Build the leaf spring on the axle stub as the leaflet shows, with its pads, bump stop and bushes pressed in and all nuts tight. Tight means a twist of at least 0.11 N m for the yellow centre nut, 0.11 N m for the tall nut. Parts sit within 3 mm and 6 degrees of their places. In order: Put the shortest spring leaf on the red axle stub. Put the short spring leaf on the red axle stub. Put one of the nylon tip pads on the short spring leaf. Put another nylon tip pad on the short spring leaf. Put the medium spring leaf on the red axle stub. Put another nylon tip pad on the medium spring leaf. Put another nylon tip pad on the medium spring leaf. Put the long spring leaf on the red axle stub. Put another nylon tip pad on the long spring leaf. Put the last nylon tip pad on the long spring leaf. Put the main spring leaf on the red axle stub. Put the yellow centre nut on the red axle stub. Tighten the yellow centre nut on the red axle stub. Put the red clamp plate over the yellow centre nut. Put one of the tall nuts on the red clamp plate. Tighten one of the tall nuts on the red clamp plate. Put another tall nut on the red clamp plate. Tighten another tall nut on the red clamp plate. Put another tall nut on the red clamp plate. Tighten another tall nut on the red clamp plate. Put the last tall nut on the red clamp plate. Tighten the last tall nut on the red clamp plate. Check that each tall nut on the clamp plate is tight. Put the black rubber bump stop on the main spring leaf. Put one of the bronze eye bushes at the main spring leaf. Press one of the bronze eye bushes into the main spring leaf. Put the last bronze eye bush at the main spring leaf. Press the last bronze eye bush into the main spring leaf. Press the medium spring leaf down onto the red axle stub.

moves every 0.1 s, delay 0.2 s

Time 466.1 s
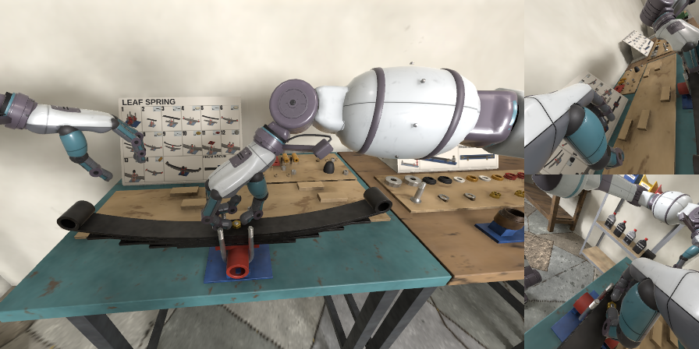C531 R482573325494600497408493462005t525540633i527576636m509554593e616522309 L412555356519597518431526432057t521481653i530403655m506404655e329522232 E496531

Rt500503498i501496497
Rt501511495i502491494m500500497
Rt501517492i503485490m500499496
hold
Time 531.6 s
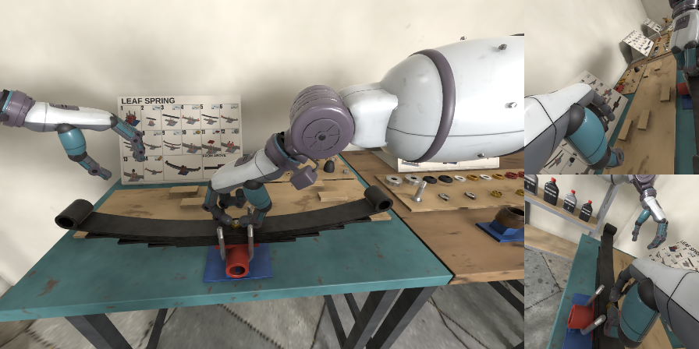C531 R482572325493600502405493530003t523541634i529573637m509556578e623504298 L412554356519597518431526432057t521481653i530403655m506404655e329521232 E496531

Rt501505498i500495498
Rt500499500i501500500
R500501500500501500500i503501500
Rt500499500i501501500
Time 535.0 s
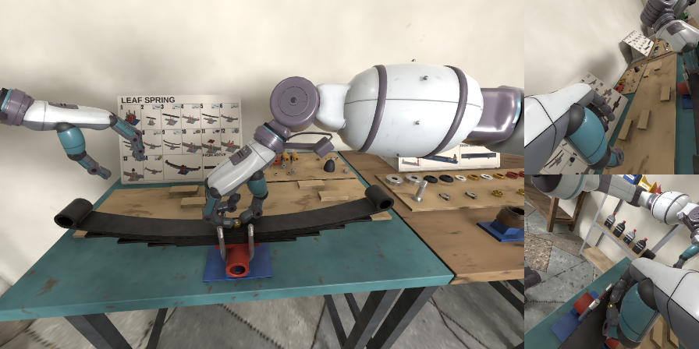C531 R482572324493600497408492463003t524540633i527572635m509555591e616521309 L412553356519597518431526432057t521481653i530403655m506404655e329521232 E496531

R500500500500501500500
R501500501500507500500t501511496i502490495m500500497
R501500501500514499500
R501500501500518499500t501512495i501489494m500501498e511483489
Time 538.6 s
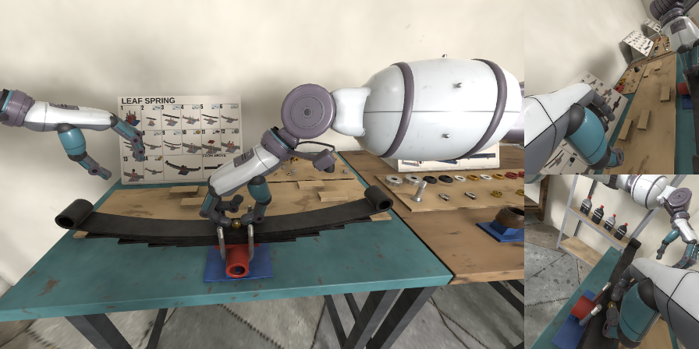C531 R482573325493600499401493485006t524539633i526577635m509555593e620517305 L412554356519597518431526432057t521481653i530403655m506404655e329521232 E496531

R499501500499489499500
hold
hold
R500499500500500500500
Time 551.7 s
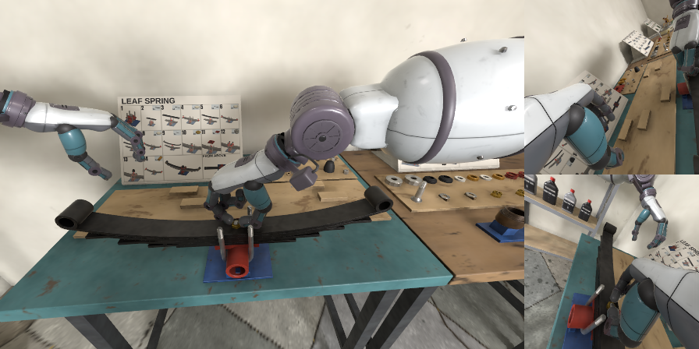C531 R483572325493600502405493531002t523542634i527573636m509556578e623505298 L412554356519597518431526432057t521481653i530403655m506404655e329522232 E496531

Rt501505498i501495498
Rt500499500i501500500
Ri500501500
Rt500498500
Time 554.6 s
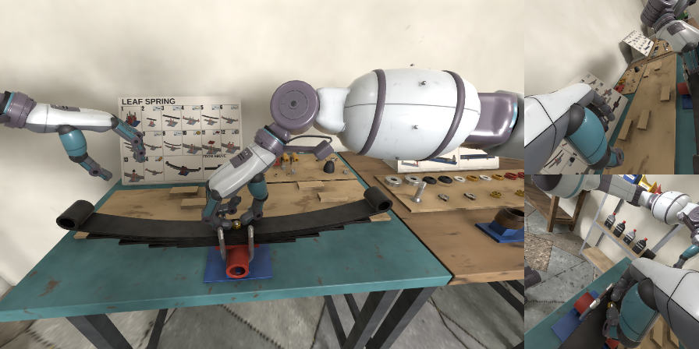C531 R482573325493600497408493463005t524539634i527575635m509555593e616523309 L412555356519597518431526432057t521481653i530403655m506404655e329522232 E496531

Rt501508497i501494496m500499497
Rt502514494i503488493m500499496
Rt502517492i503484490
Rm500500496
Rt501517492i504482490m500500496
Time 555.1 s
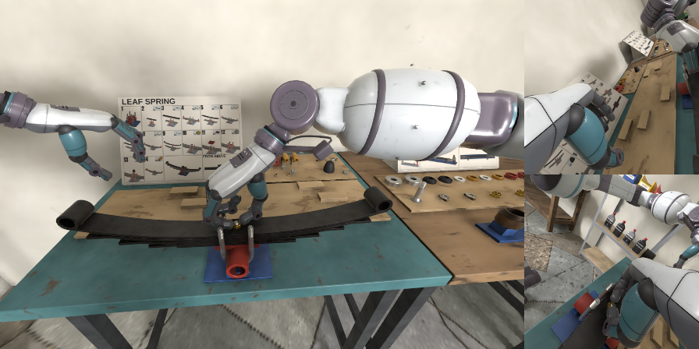C531 R482573325493600497408492463002t524541633i527573636m509554591e616523309 L412555356519597518431526432057t521481653i530403655m506404655e329522232 E496531

R500500499500501500500t500513494i503485492m500500496
R500500499500507500500m500500496
R501500499500514500500t500516493i503484491m500500496
R501500499500518500500t501517491i504482489m500500496e512483488
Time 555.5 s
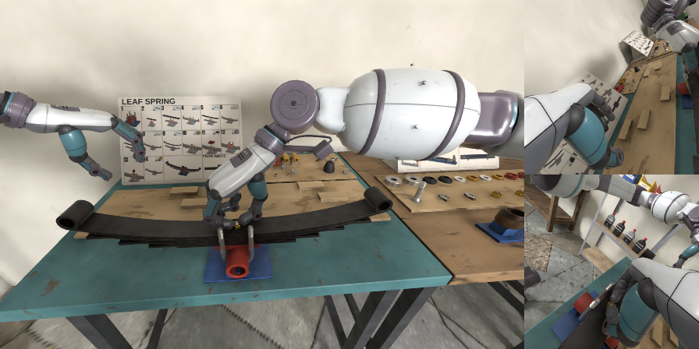C531 R482573325493600497407492463001t525541633i527573636m509554586e616522309 L412555356519597518431526432057t521481653i530403655m506404655e329522232 E496531

R501501499500519500500m500500496
R501501499501519500500m500501497
R501501499500520500500
R501501499500520500500
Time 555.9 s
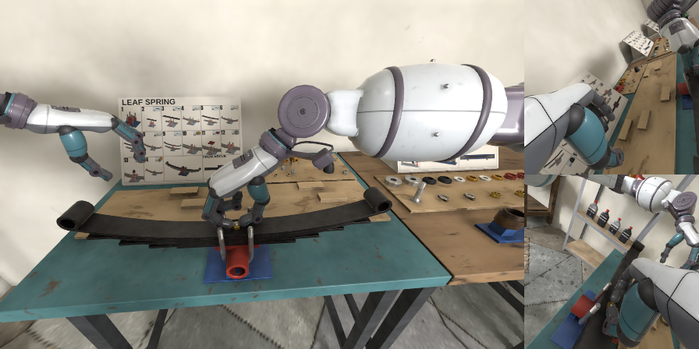C531 R482574325493600498401493485001t525542633i527573636m509554581e620517305 L412555357519596518431526432057t521481653i530403655m506404655e329522232 E496531

R501501498500519500500e504477489
R501501498500519500500
R501500498500518500500e503487493
R501500498501512500500
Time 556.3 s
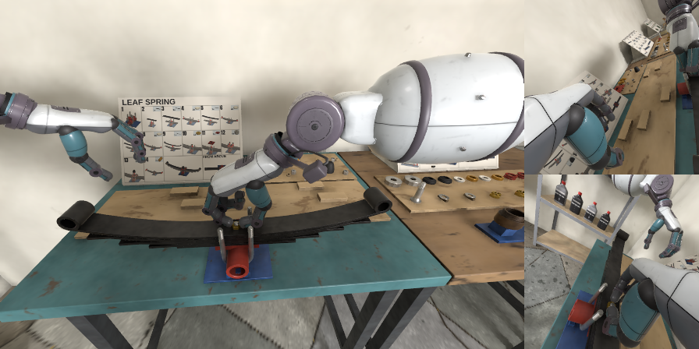C531 R482573325493600500401493514002t525542633i527573636m509555579e623509300 L412555356519596518431526432057t521481653i530403655m506404655e329522232 E496531

hold
hold
hold
Rt500509496i502490495
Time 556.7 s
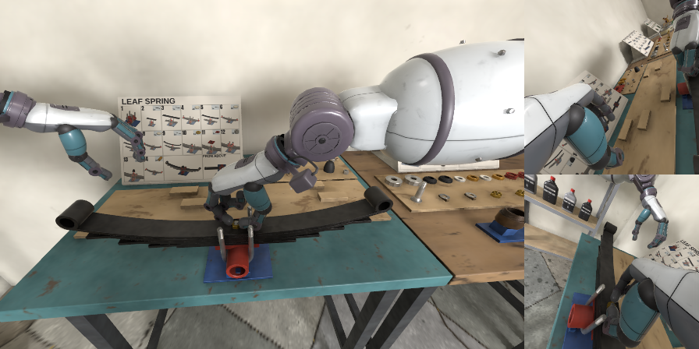C531 R483573325493600502405493531002t525542633i527573636m509555579e623505299 L412554356519597518431526432057t521481653i530403655m506404655e329522232 E496531

Rt499500500i500499500
Rt500499500i500501500
hold
Rt501498500i500501500
Ri500502500
Rt500498500i499503500
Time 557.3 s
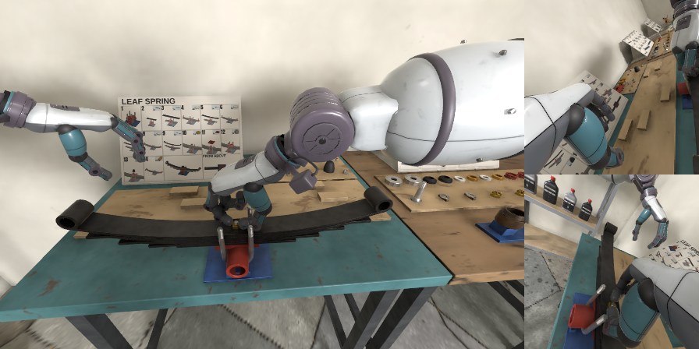C531 R483573325493600502405493530003t525541633i527574636m509555579e623505299 L412554356519597518431526432057t521481653i530403655m506404655e329522232 E496531

Rt500499500
Ri500502499m500499506
Rt499500500m500498509
R500500500500496500500i500500499m500498509
R499500500500488500500m500501507
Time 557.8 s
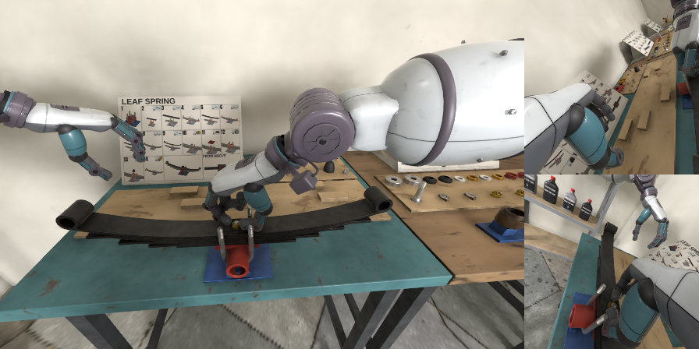C531 R483573325493600502405493530006t525539633i526577636m509554582e623505298 L412554356519597518431526432057t521481653i530403655m506404655e329522232 E496531

R499501501500483500500m499501505
R500501501499481500500
R500501501499481500500
R499500501499481500500e494517510
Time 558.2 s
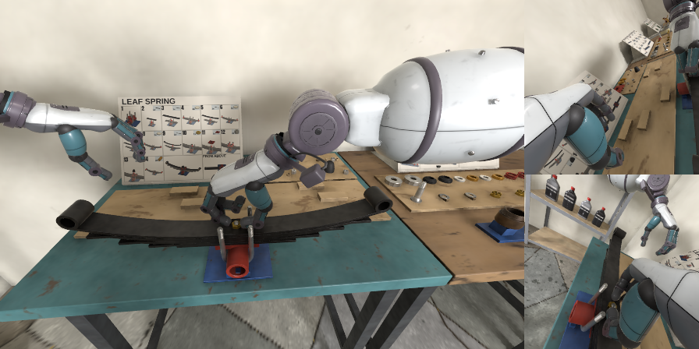C531 R482573325493600501401493513006t524539633i526578635m509554591e623509300 L412554356519597518431526432057t521481653i530403655m506404655e329522232 E496531

R499500500500481500500m500500501
R499500500500481500500
R499501500499481500500
R499500501499481500500e486511512
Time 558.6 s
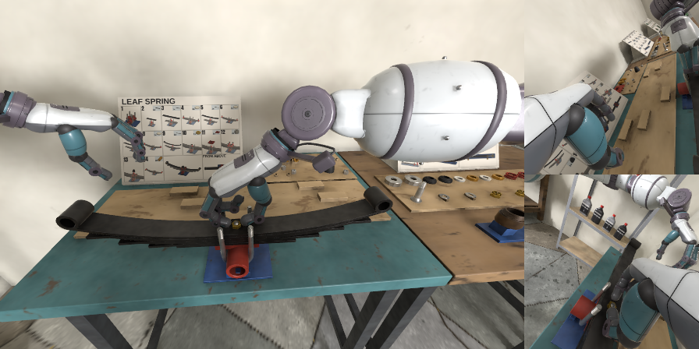C531 R482573325493600499401493485006t524539633i526578635m508554592e621516304 L412555356519597518431526432057t521481653i530403655m506404655e329522232 E496531

R499500501500485499500
R499500500500493499500
hold
hold
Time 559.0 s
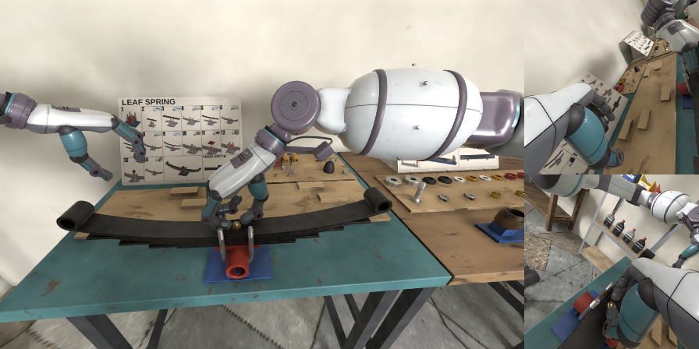C531 R482574325493600498408493462006t524539633i526578635m508554593e616522308 L412555356519597518431526432057t521481653i530403655m506404655e329522232 E496531

hold
Ri500497500
Ri501495500
hold
Ri501495500
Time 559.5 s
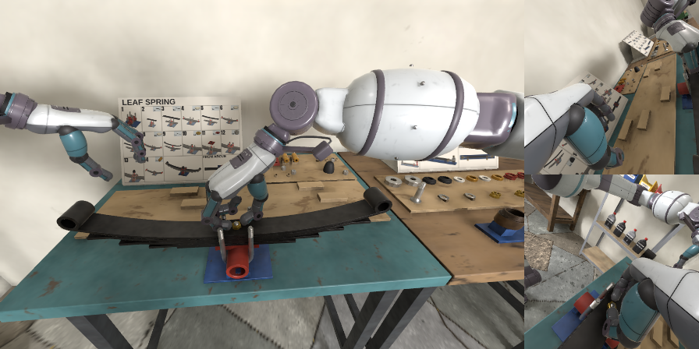C531 R482574325494600497408493462005t524539633i526576635m508554593e616522309 L412555356519597518431526432057t521481653i530403655m506404655e329522232 E496531

Rt500503499i500498499
Rt500504499i500497498m500500498
Rt500505499i500496498m500500497
Rm500500496
R500500501500504500500m500500496
R501501501500511500500m501500496
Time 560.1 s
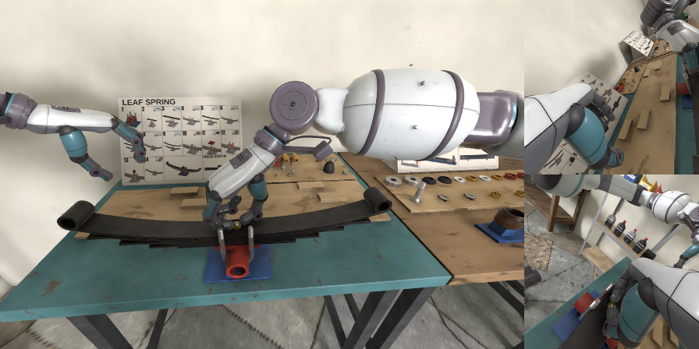C531 R482574325494600497408493462003t524540633i527574636m508554591e616522309 L412555356519596518431526432057t521481653i530403655m506404655e329522232 E496531

R501501501500517500500t501505498i501495497
R501501500500519500500m500501497e512484488
R500501500500519500500
R500501500500519500500i501494498m500500499
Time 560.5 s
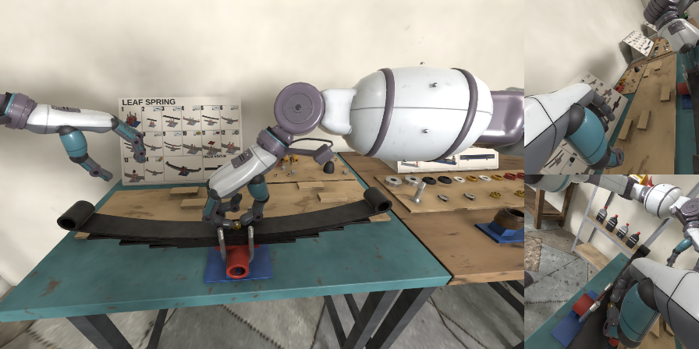C531 R482574325493600498403493476003t524540633i527574636m509554586e618520307 L412555356519596518431526432057t521481653i530403655m506404655e329522232 E496531

R501501500500519501500t502506498i501494498
R502501499501519501500t502507498m500500501e507479488
R501500499501519500500t502508497i501493497
R501500499500520500500
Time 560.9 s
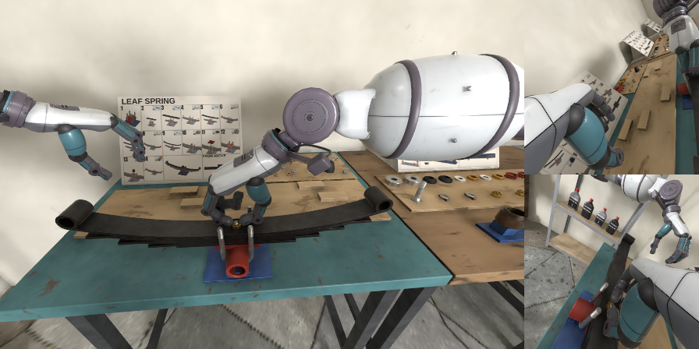C531 R482573325493600499400493503002t523541633i527573635m509554585e622512302 L412554356519596518431526432057t521481653i530403655m506404655e329522232 E496531

R501500499500516500500t502509496i501492496e502493495
hold
Rt503510496i502490495m500500499
hold
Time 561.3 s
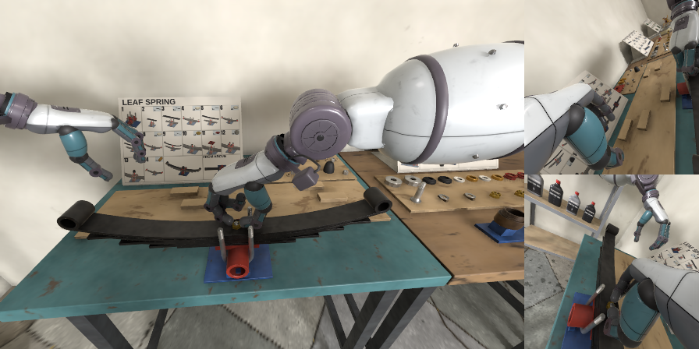C531 R483573325493600501404493529002t523541633i527573636m509555585e623505299 L412555356519596518431526432057t521481653i530403655m506404655e329522232 E496531

hold
R500501499t502505498i501494498
Rt500499500i499500500m500500501
Ri500501500
hold
Rt500498500i500502500
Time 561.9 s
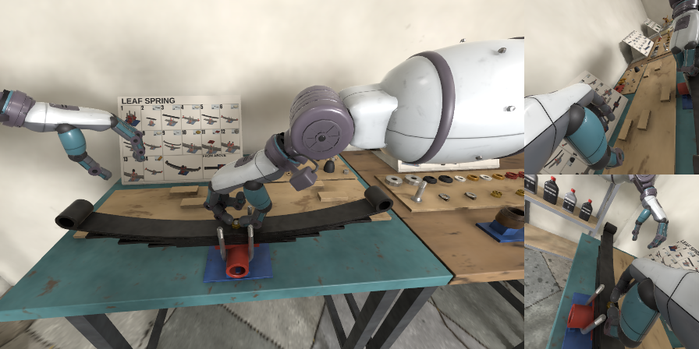C531 R483572325493600502405493530002t523541633i527573636m509555585e623505299 L412554356519597518431526432057t521481653i530403655m506404655e329522232 E496531

Rt500498500
Rt500498500i499502500
Ri499503500m500500503
Rt501500500i500502499m500500505
Rm500500505
R500500500500496500500m500500504
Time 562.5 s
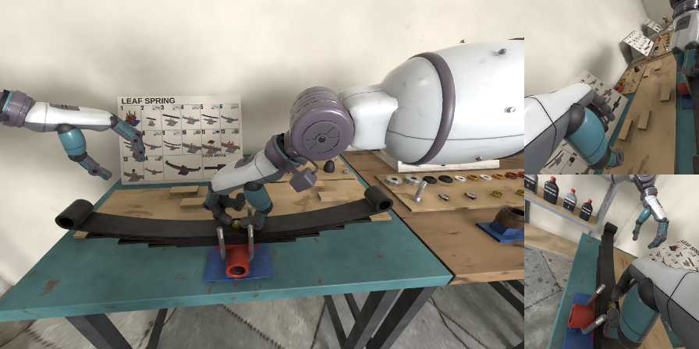C531 R483573325493600502405493530006t523539633i526576636m509555586e623505299 L412554356519597518431526432057t521481653i530403655m506404655e329522232 E496531

R500500500500489500500
R500500500500483500500m500500502
R499501500500481500500e497516508
R499501500500481500500
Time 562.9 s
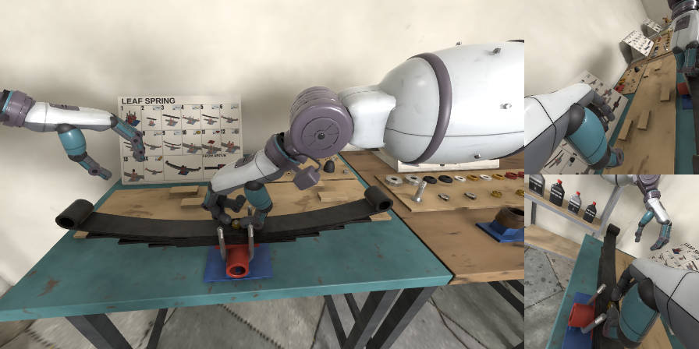C531 R483573325493600502403493523006t524539633i527577635m509555592e623507299 L412554356519596518431526432057t521481653i530403655m506404655e329522232 E496531

R499500501499481500500
R499501501499481500500
R499500500499481500500e490515511
R499500500500481500500
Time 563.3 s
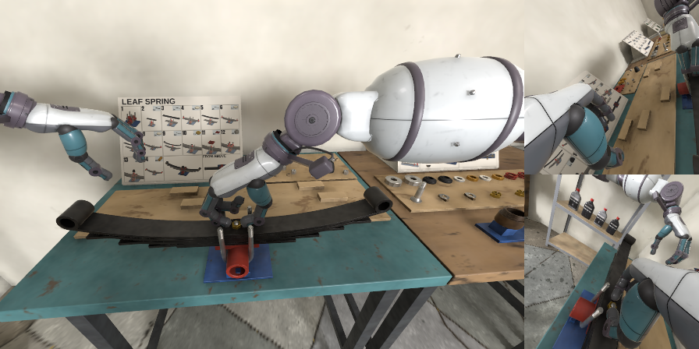C531 R482573325493600500400493496006t524539633i527577635m509555593e622515303 L412555356519597518431526432057t521481653i530403655m506404655e329522232 E496531

R499500500500481500500
R499501500500485499500
R500501500499493499500
Re498498501
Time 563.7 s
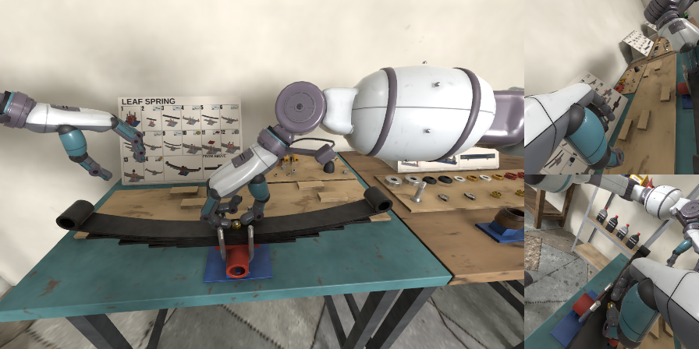C531 R482573325493600498406492468006t524539633i527577635m509555593e618522308 L412555356519597518431526432057t521481653i530403655m506404655e329522232 E496531

R500500500500500500500
hold
hold
hold
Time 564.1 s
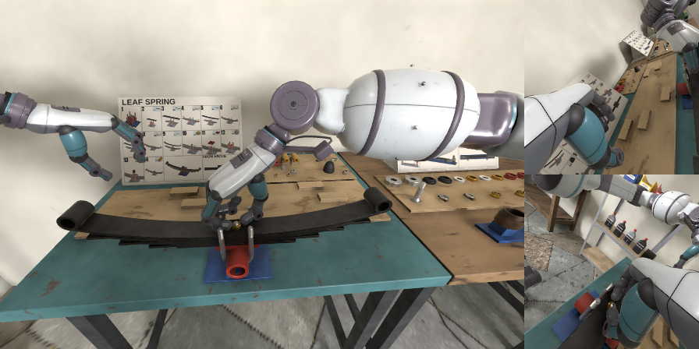C531 R482574325493600497408493462006t524539633i527577635m509555593e616523309 L412555356519597518431526432057t521481653i530403655m506404655e329522232 E496531

Ri500499500
Ri500496500
hold
Ri500495500
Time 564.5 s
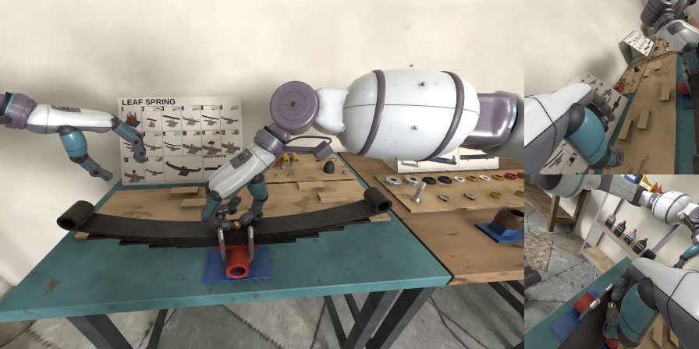C531 R482574325493600497408493462006t524539633i527577635m509555593e616523309 L412555356519597518431526432057t521481653i530403655m506404655e329522232 E496531

Ri500495500
Rt500502499i500499499
Rt501508497i501494496m500500497
Rt502515494i503488493m500499496
Rt502517492i503484491
Rt501513494i502487493m500500496
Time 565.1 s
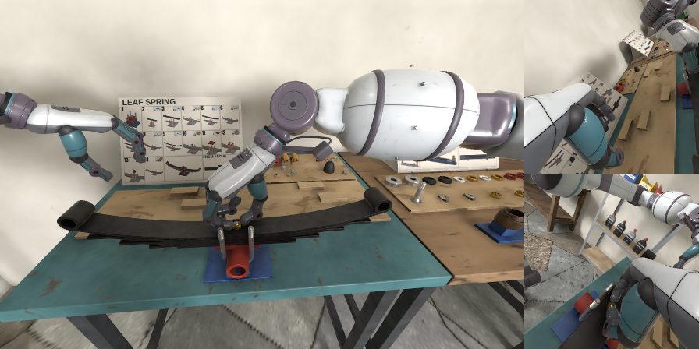C531 R482574325493600497408493462003t524540633i527573635m509555592e616523309 L412555356519596518431526432057t521481653i530403655m506404655e329522232 E496531

R500500500500501500500t501512495i502488494m500500496
R500500500500508500500t500510496i502489495m500500496
R501501500500515500500t500508497i501491496m500500496
R501501500500518500500t501509496i502491495m500500496e511486489
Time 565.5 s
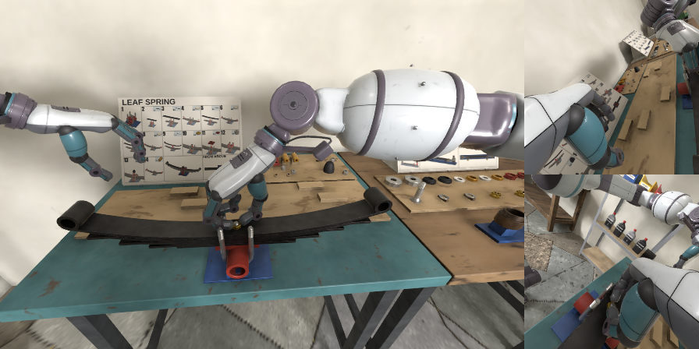C531 R482574325493600497407493463002t525541633i527574636m509554587e616523309 L412555356519597518431526432057t521481653i530403655m506404655e329522232 E496531

R501501500500519500500m500500496
R500501500500519500500t502511496i502489494m500500497
R501502500500519500500t503513494i502487493m500501497e507480489
R501502500500520500500t504515493i503486492
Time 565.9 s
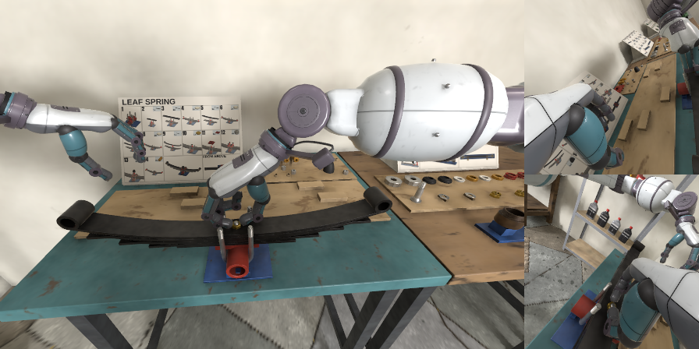C531 R482573325493600499401493486002t523541633i527574636m509554582e620517305 L412555356519596518431526432057t521481653i530403655m506404655e329522232 E496531

R501502499500520500500t505516492i503484491m500502499
R501502499500519500500t505518491i503483490
R501502499501518500500i503483491e501480492
R500502498501511500500
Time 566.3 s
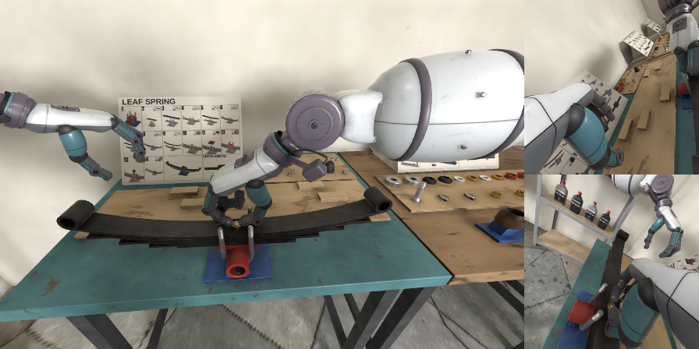C531 R482573325493600500401493514003t521541633i527573635m509555579e623509301 L412555356519596518431526432057t521481653i530403655m506404655e329522232 E496531

hold
R500502497500500500500
R500502496500500500500
Rt507517492
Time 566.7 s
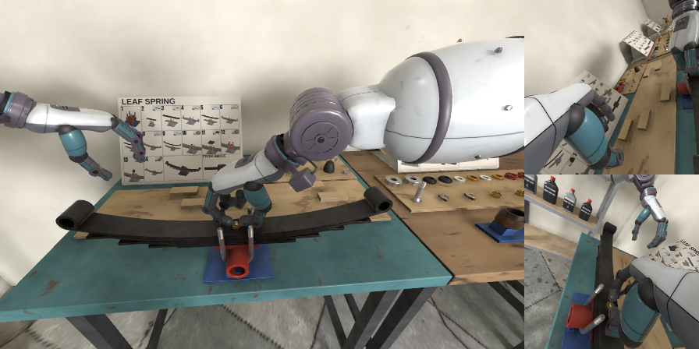C531 R482573326493600502405493530001t521542633i532571635m509556579e623504298 L412555356519597518431526432057t521481653i530403655m506404655e329522232 E496531

hold
Rt506513494i498487493
Rt502504498i499496498
Rt500499500i501500500
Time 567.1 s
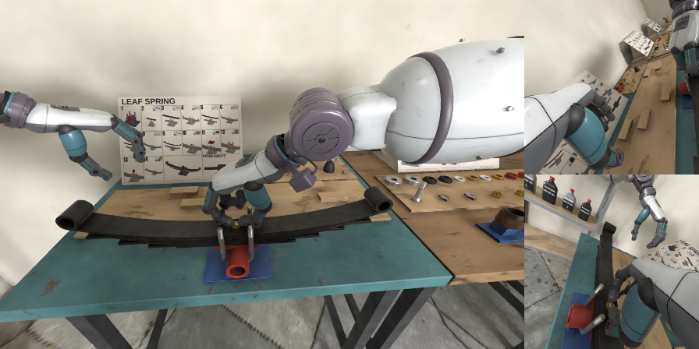C531 R483573326493600502405493531001t521542633i532572635m509556579e623504298 L412555356519597518431526432057t521481653i530403655m506404655e329522232 E496531

Ri501501500
Rt500498500
Ri500502500
Rt501497500i500504500m500499502
